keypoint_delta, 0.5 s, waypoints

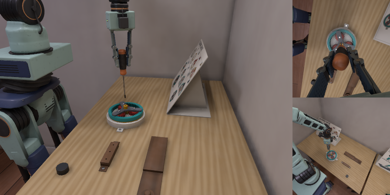R -95 217 821, 0 100 0, 93 0 36, 32. Base. Camera 466, 0 42 91, 100 1 0

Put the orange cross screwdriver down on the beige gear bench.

R515495535544500476456500524 B500500500
